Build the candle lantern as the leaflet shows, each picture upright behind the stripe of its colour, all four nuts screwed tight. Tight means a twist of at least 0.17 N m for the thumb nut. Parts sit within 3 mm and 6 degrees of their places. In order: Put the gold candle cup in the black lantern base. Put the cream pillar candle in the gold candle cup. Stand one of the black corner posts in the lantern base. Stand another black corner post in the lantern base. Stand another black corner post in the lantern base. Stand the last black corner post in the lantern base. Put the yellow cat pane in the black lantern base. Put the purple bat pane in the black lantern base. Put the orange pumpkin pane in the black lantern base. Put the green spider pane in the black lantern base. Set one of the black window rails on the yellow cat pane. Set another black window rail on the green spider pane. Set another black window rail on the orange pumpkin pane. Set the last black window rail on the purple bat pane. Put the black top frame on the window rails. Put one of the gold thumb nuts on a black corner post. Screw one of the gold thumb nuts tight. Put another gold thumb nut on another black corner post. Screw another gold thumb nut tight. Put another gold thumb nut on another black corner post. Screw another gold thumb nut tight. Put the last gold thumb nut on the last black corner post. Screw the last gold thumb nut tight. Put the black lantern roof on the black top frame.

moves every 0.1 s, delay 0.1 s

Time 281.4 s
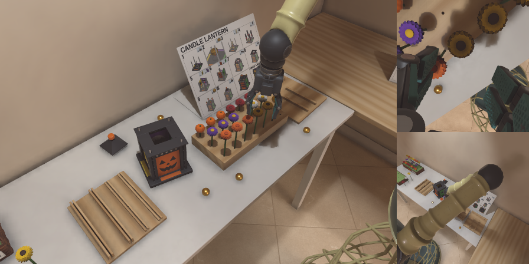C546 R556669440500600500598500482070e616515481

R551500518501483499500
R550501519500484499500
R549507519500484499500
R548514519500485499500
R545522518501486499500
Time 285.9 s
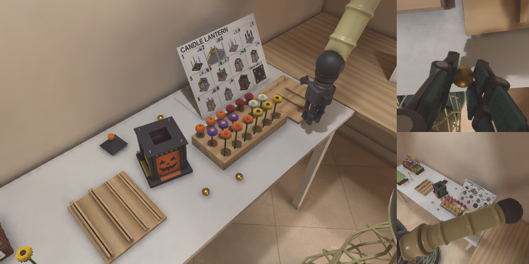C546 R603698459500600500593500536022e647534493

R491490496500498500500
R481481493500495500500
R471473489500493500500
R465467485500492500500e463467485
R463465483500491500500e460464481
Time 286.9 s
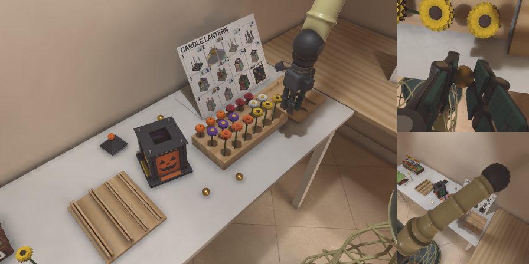C546 R572672447500600500581500559022e613505475

R453492481500488500500
R453495482500488500500
R451498482499488500500
R450499482499488501500
R450498483500487501500
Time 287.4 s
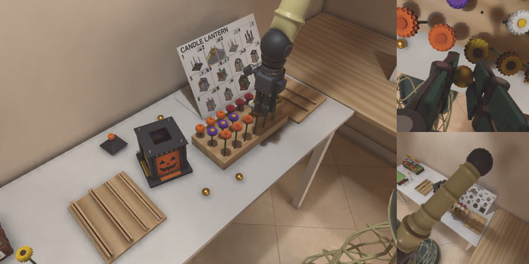C546 R546669436501600500565499576022e594507467

R450496483500487501500
R451496482500488501500
R451497482500488501500
R451497482500487500500e473515489
R450497482500487500500e473515488
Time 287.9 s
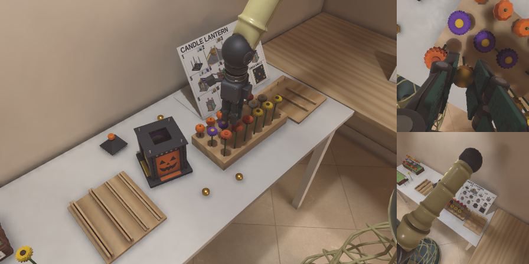C546 R519667427501600500545500589022e580514462

R450497481500488501500e475517489
R451497481500488501500e475517488
R452499481500488501500e474518486
R454503482500488501500e474520486
R467510486500491501500
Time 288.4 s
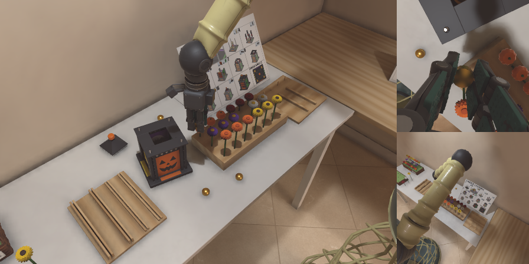C546 R492666416501600500523500597022e566525454

R481515492500495501500
R493513497
R499507500
R501503500
R500503499
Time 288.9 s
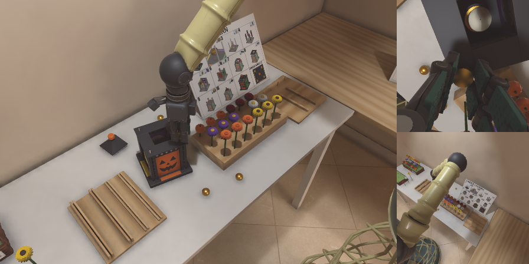C546 R485672413500600500516500599022e561531453

hold
hold
hold
hold
hold
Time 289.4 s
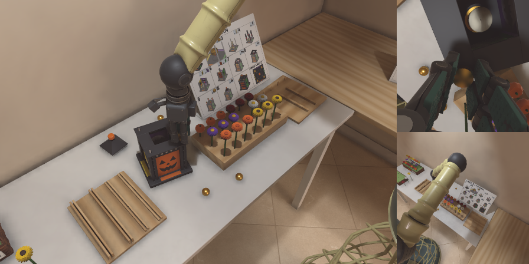C546 R485673413500600500516500599022e561531452

R500501498
R501503498
R501505498
R500506499
R500505500
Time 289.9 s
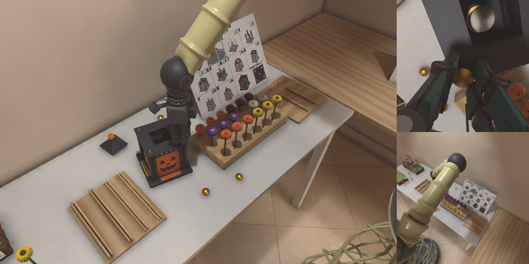C546 R485675412500600500516500599022e560532452

hold
hold
R500500500
R500500501500503500500
R500500501500522500500e495492491
R500500500500542500500
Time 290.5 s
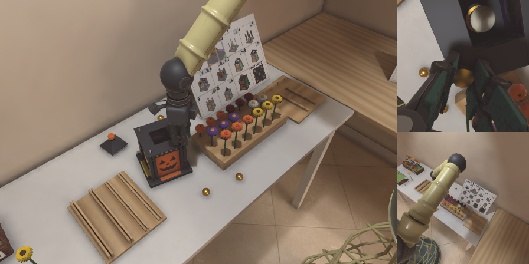C546 R485675412500600500522500598022e559531451

R500500500501552500500e490483481
R500500500501555500500e488482478
R500500500500555500500e488483477
R500500500501555500500e487482473
R500500500501555500500e486483471
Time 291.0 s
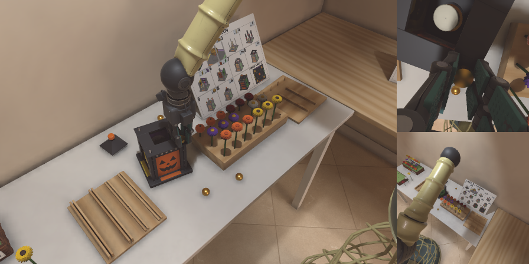C546 R484675412500600500594500535022e554522439

R500500501500555500500e486484470
R500500501501555500500
R500500500501555499500e486487467
R500500500500555500500e487488467
R500500501501554500500
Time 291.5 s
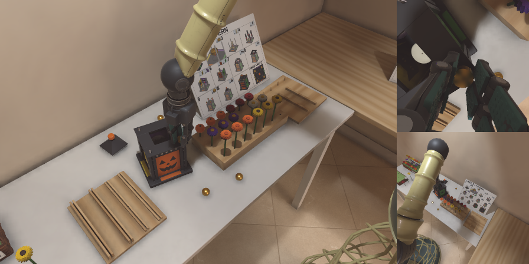C546 R484675412500600500577500436022e547515423

R500500501501555499500e487492467
R499500501501555500500
R499499501501553500500e489494469
R499499501501551500500
R499499501501550500500
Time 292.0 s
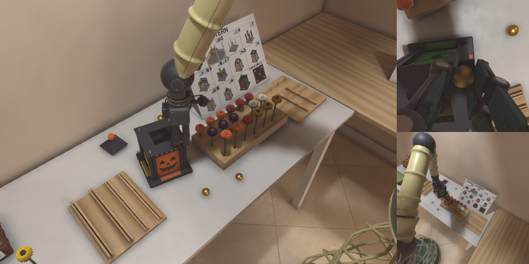C546 R484675412500600500485500401022e542511407

R499500501501549500500
R499500501500550500500
R500500501500550500500
R500500501501550500500
R500500501501550500500
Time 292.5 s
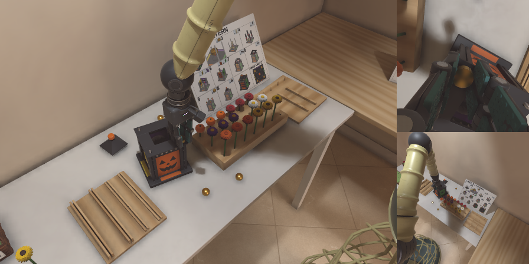C546 R485675412500600500411500455022e541511406

R499500501500550500500
R499500501500550500500
R500500501500545500514e502500504
R500500501500510500511
R499500501500469500500
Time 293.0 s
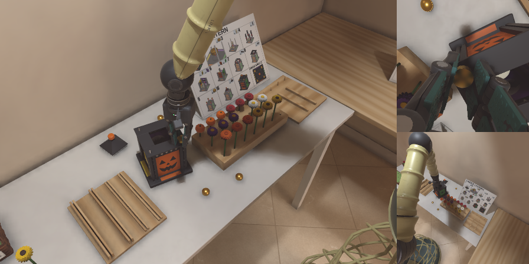C546 R485675413500600500407500537033e542512409

R500500500500448500500
R501500500500444500500
R500500500500445500500
R500500499500445500500
R500500499500445500500e513512531
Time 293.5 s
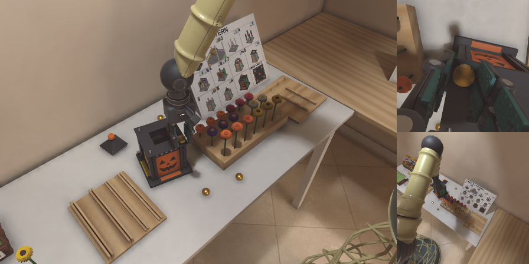C546 R484675413500600500416500445033e548516427

R500499500500445500500
R500500500499445500500e513515530
R500500500499445500500
R500500500500446500500
R501500500500445500500
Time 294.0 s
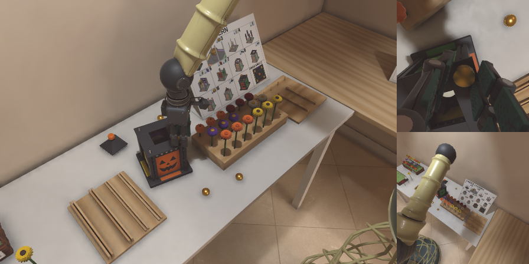C546 R484675413500600500506500400033e555525442

R501500500500445500500e512516522
R500500500500446500500
R500500499500446500500e509516517
R500500499499447500500
R500500499499448500500e508513513
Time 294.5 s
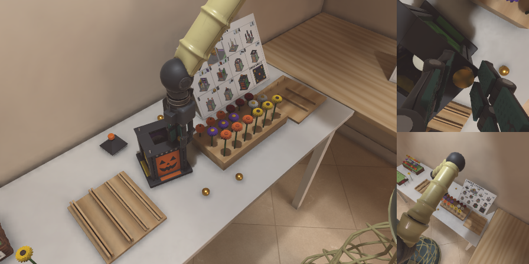C546 R484675412500600500589500454033e561534453

R500501500500448500500
R500500500500447500500
R500500500500448500500e510519515
R500500500500448500500
R500501500500448500500
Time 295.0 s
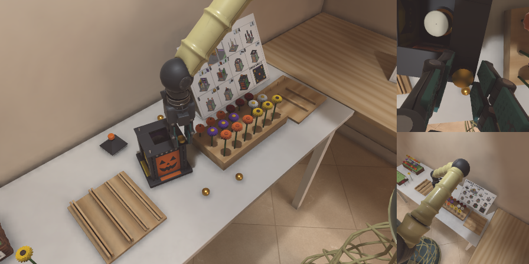C546 R484675412500600500587500549033e565542460

R500500499500448500500e513531518
R500500499500449500500e516533520
R501501501500450500500
R500500500500450500500
R500500499500459500479
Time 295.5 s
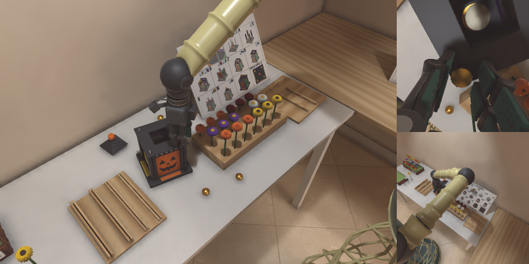C546 R485675413500600500508500600033e570553467

R500499499500496500500
R500499500500533500500
R500500501500548500500
R500499500500551500500e495487494
R500499500500552500500
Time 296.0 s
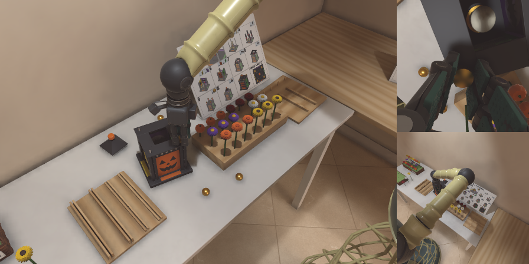C546 R485675412500600500534500594022e569550465

R500499500501552500500
R500499500501551500500
R500499500500550500500
R500499500500550500500
R500499500500550500500e495489493
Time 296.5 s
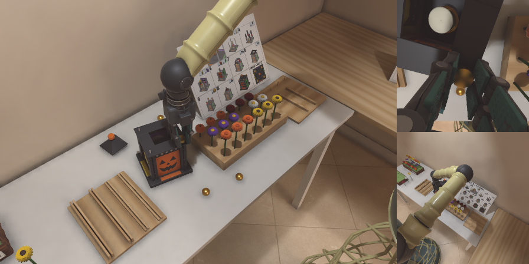C546 R485675412500600500597500526022e567546463

R500499500500550500500
R500499500500551500500
R499499500500552500500
R499499500500553500500
R499499500500553500500
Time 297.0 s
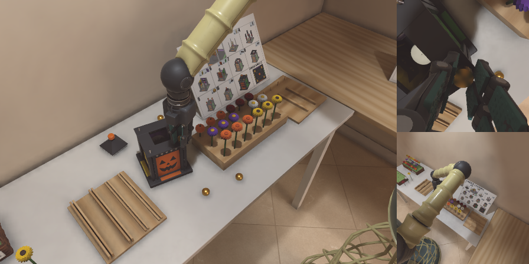C546 R484675412500600500576500435022e564540459

R499499500500553500500e493485489
R500499500500552500500
R499499500500552500500
R499499500500553500500
R499499500500553500500
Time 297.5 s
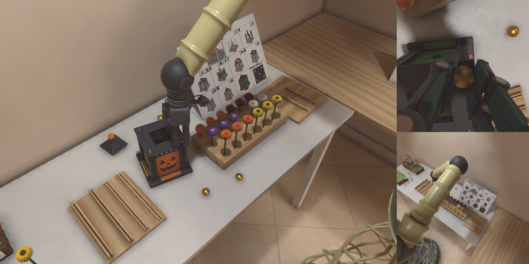C546 R484675412500600500486500401022e561533453

R499499500500554500500e489482481
R499499500500555500500
R499499500501556499500
R500499500501555499500
R500499500501555500500
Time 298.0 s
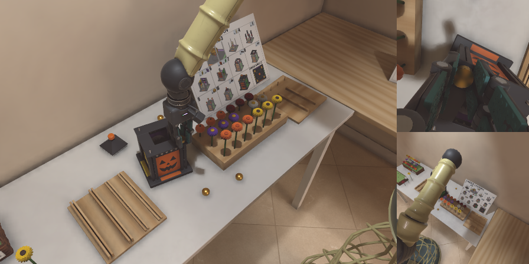C546 R485675413500600500408500461022e555525442

R500499500501555500500e486481470
R499499500501555500500
R499499500501539500500
R499499501501516500500
hold
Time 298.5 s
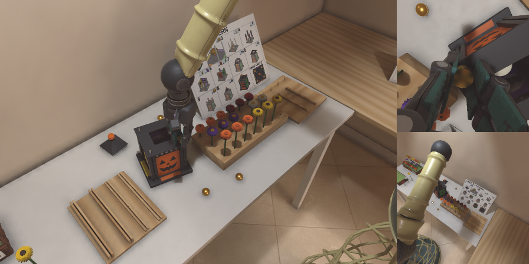C546 R485675412500600500411500545022e550518431

R500499501500500500500
hold
R499499500500499500515
R500499501500483500511
R500499501500460500500e509509519
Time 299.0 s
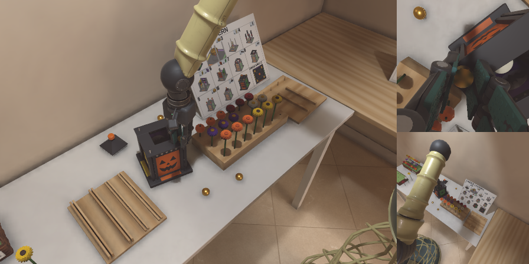C546 R484675412500600500410500543028e551519433

R501500501500447500500
R500499500500445500500
R500500499500445500500
R500500499500445500500
R500500499500446500500e510516519
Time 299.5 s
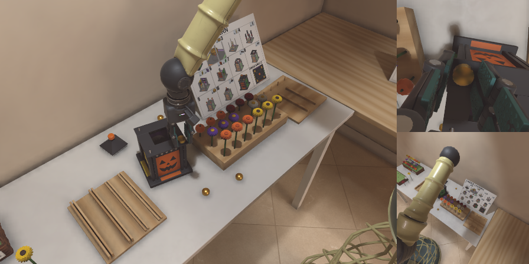C546 R484675413500600500414500449033e557528447

R500500500500447500500
R500500499500447500500
R500500499500447500500
R500501500500448500500
R500501500500448500500e507512511
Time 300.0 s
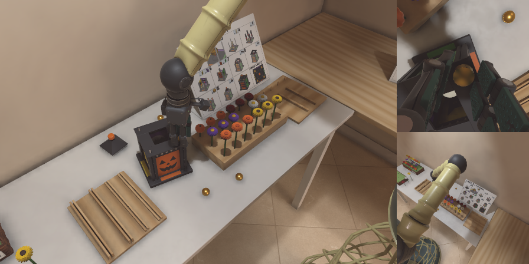C546 R484675413500600500498500400033e562536455

R500500500499448500500
R500500499500447500500
R500499500500448500500e509517513
R500500499500449500500
R500500500500450500500
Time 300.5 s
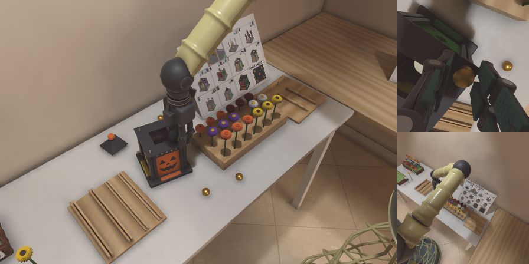C546 R484675412500600500582500443033e566544462

R500500499500450500500
R500500499500450500500
R500500500500450500500
R500500500500450500500
R500500500500450500500
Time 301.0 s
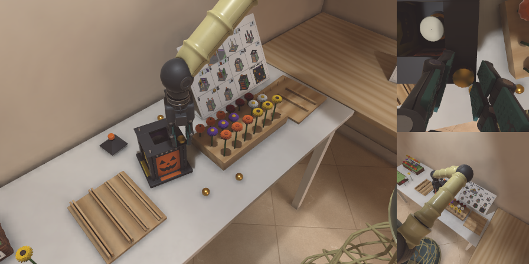C546 R484675412500600500594500534033e569549465

R500500499500450500500
R500500499500450500500
R500500499500450500500
R500500500500450500500
R500500500500450500500
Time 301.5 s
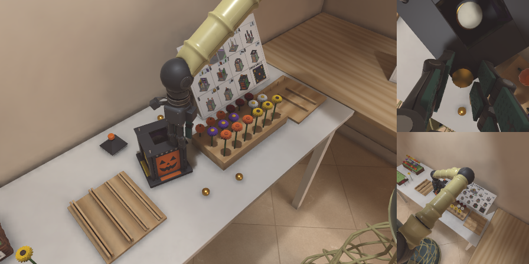C546 R485675412500600500526500596033e570552466

R500500500500460500479e505510505
R500500500501496500500
R501500500501532500500
R500500500500548500500
R500500500500551500500
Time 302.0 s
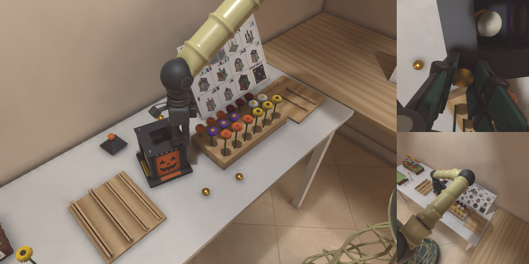C546 R485675412500600500516500599022e571553467

R500500500500551500500e499498499
R500499500500550500500
R500499500500550500500e495491495
R500499500500550500500e486473484
R500499500500550500500e486469482
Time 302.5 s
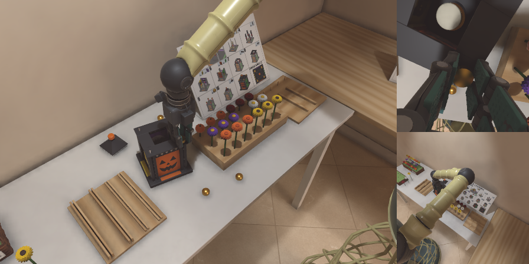C546 R485675412500600500590500544022e568547464

R500499500501550500500
R500499500501551500500
R500499500500552500500
R500499500500552500500
R500499500500552500500
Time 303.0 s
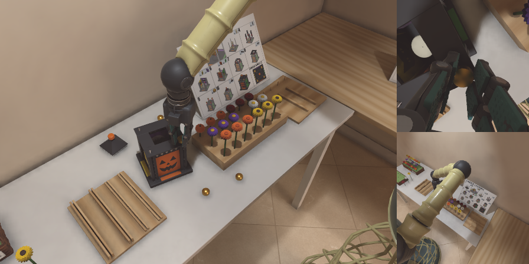C546 R484675412500600500587500451022e564540459

R500499500500552500500e492486488
R500499500500552500500
R499499500500553499500
R499499500500553499500
R499499500500552500500e490483483
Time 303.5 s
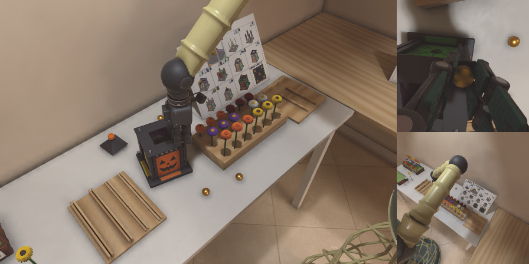C546 R484675412500600500506500400022e560533452

R499499500501553500500
R499499500501555500500
R499499500501555500500
R500499500501555500500e487480473
R500499500501555500500
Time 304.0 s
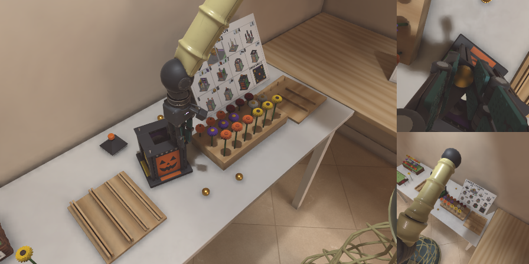C546 R485675413500600500418500443022e554524441

R500499500501555500500e486482469
R499499500501555500500
R499499500501553500515e486485467
R500499500501522500511
R500499500501478499500
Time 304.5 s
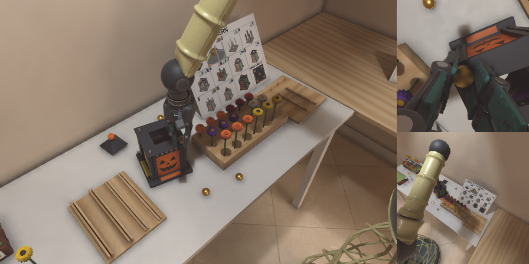C546 R485675413500600500407500536025e549517428

R500500501500452499500e510512525
R500500502500444500500
R500500500500444500500
R500500499500445500500
R500500499500445500500e513517525
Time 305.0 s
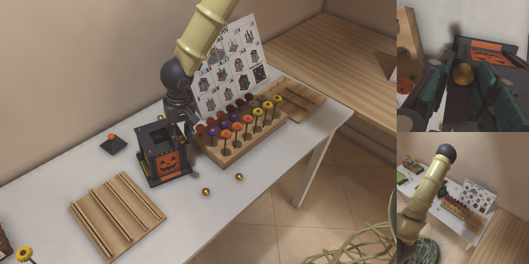C546 R484675413500600500414501448033e555525443

R501500500500445500500
R501500500499446500500e510517519
R500500500499448500500
R499500500500448500500
R500500499500447500500
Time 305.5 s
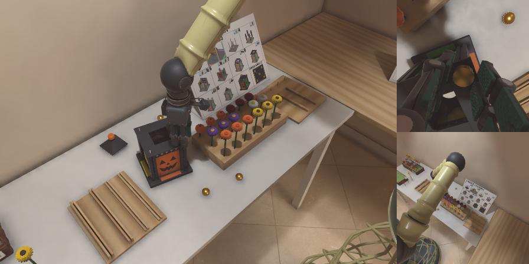C546 R484675413500600500499500400033e561534453

R501500499500447500500
R500500500500448500500e507510510
R500501500500448500500e507515511
R499500499500448500500
R500500500500448500500
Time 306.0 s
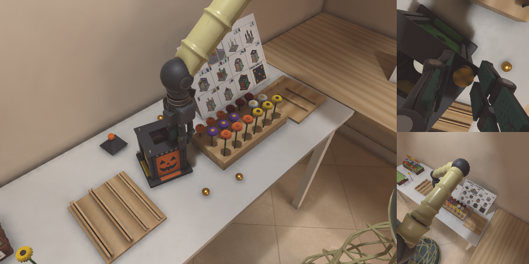C546 R484675412500600500584500445033e565542460

R500500500500449500500
R500500500500449500500
R501500500500450500500
R500500499500450500500
R500500499500450500500
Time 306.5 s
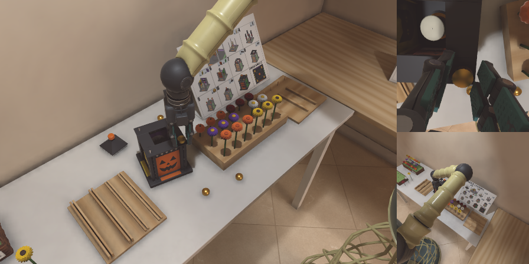C546 R484675412500600500593500538033e568547464

R500500500500450499500
R500499500500450499500
R500500499500450500500
R500500499500450500500
R500500500500450500500e505512506
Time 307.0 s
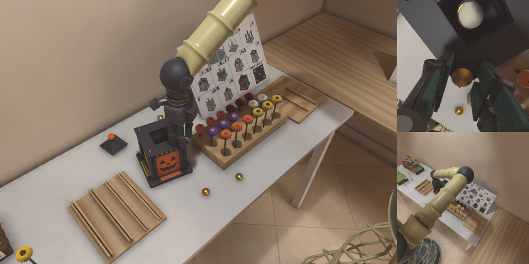C546 R485675412500600500523500597033e569551466

R500500500500458500500
R500500500500477500500
hold
hold
hold
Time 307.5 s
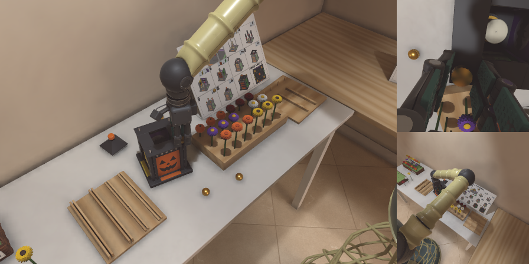C546 R484675412500600500474500597033e571554467

R501500500500521500479
R501500500500542500500
R500500500500550500500
R500500500500550500500e499498499
R499500500500550500500e497491496
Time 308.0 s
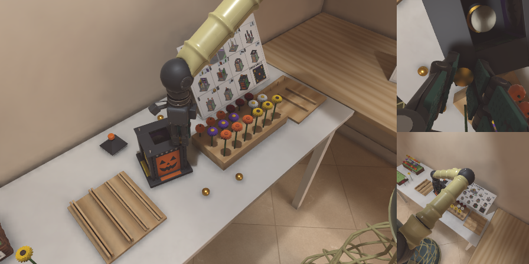C546 R485675412500600500533500594022e570552466

R499500500500550500500
R499500500500550500500
R499500501501550500500
R500500501501550500500
R500499501501550500500e495490494
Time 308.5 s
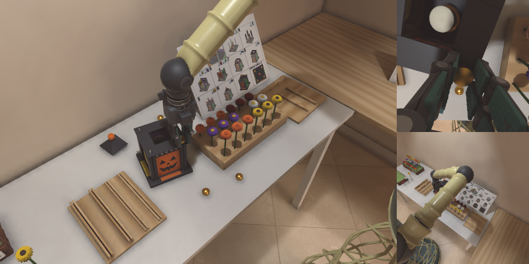C546 R485675412500600500596500528022e568548464

R500499501501551500500
R500499501501551500500
R500499501501552500500
R500499501501553500500e494486491
R500499501500553500500
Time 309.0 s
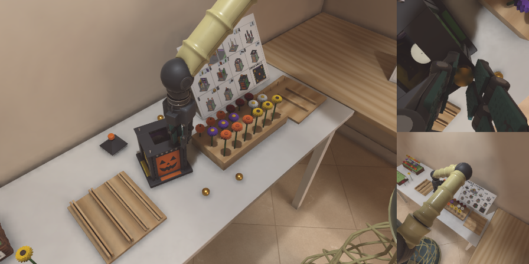C546 R484675412500600500577500436022e565542460

R500499500500552500500
R500499501501552500500
R500499500501552499500e491485487
R500499501500553499500
R500499500500553500500
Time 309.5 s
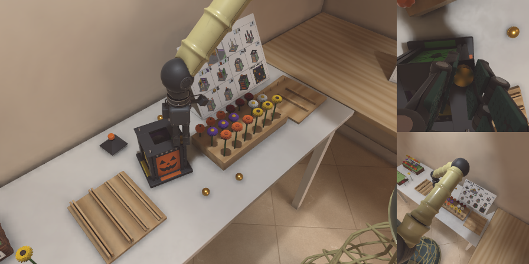C546 R484675412500600500489500401022e562536455

R500499501501553500500
R500499501501553500500e489482481
R500499500500555500500
R500499500500556499500
R500499500501556499500
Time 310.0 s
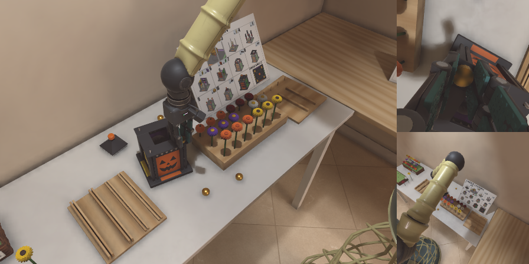C546 R485675413500600499410499457022e557528447

R500499500501556500500e486480472
R499499500501555500500
R499498500501545500500e486481470
R499498500500525500500
hold
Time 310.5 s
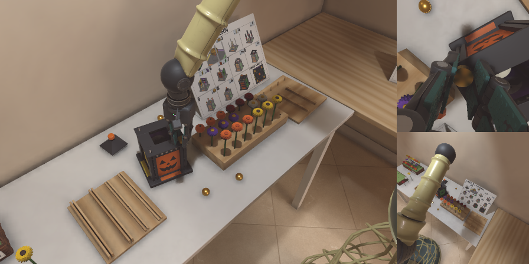C546 R485675413500600500410500543022e551520434

hold
R500498500501510500500
R499498500501518500500e494492485
R499498500500513500500
hold
